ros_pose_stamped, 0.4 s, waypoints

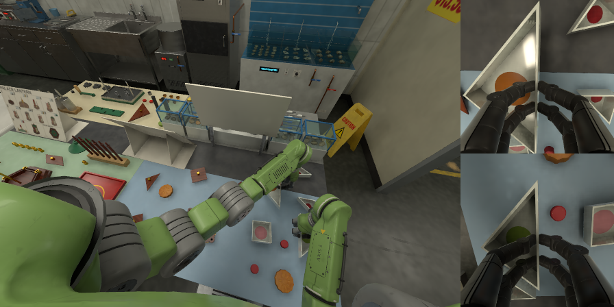R 322 -226 934, 0 0 -100, -1 100 0, 0, tips 18 -5 145, 18 7 146, -18 7 146, -18 -5 145. L 517 -136 935, 0 -1 -100, 0 -100 1, 0, tips 18 6 145, 18 -7 146, -18 -7 146, -18 6 145. Base. Camera 105 16 1654, 59 15 -79, 24 -97 0
right_pose: {position: {x: 0.3220, y: -0.2263, z: 0.9336}, orientation: {x: 0.005, y: -1.000, z: -0.002, w: 0.000}}
right_gripper: {position: 0.0000}
right_thumb: {thumb_x: 0.0184, thumb_y: -0.0052, thumb_z: 0.1455}
right_index: {index_x: 0.0184, index_y: 0.0073, index_z: 0.1456}
right_middle: {middle_x: -0.0184, middle_y: 0.0071, middle_z: 0.1455}
right_ring: {ring_x: -0.0184, ring_y: -0.0055, ring_z: 0.1454}
left_pose: {position: {x: 0.5171, y: -0.1358, z: 0.9352}, orientation: {x: 1.000, y: 0.000, z: 0.001, w: 0.003}}
left_gripper: {position: 0.0000}
left_thumb: {thumb_x: 0.0184, thumb_y: 0.0055, thumb_z: 0.1450}
left_index: {index_x: 0.0184, index_y: -0.0069, index_z: 0.1458}
left_middle: {middle_x: -0.0184, middle_y: -0.0066, middle_z: 0.1458}
left_ring: {ring_x: -0.0184, ring_y: 0.0060, ring_z: 0.1454}
base: {forward: 0.0000, left: 0.0000, turn_left: 0.000}

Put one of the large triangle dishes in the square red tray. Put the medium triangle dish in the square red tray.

right_pose: {position: {x: 0.3225, y: -0.2260, z: 0.9361}, orientation: {x: 0.004, y: -1.000, z: -0.002, w: 0.002}}
right_thumb: {thumb_x: 0.0184, thumb_y: 0.0235, thumb_z: 0.1257}
right_index: {index_x: 0.0184, index_y: -0.0340, index_z: 0.1129}
right_middle: {middle_x: -0.0184, middle_y: -0.0343, middle_z: 0.1130}
right_ring: {ring_x: -0.0184, ring_y: 0.0340, ring_z: 0.1135}
left_pose: {position: {x: 0.5170, y: -0.1361, z: 0.9383}, orientation: {x: 1.000, y: 0.000, z: -0.002, w: 0.000}}
left_thumb: {thumb_x: 0.0184, thumb_y: -0.0230, thumb_z: 0.1255}
left_index: {index_x: 0.0184, index_y: 0.0338, index_z: 0.1135}
left_middle: {middle_x: -0.0184, middle_y: 0.0338, middle_z: 0.1136}
left_ring: {ring_x: -0.0184, ring_y: -0.0339, ring_z: 0.1147}
base: {forward: -0.0001, left: 0.0001, turn_left: 0.000}
